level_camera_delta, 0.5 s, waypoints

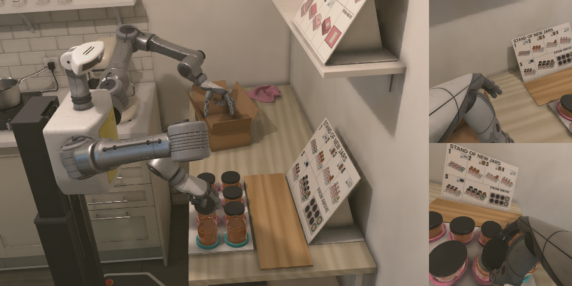R -92 989 1289, 10 96 26, 94 0 -35, 66, tips 12 12 134, 26 94 135, 7 95 135, -11 47 60. L -28 873 1752, 4 94 -34, -99 0 -12, 93, tips 10 4 134, 26 -105 136, 7 -106 135, -11 -43 71. Base. Camera 1101, -3 50 86, 100 5 0

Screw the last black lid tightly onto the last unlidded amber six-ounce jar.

R503517503500500500485t501538491i498480498m499480496r500500500 L500500501t500500500m500499500r500500500 B500500500
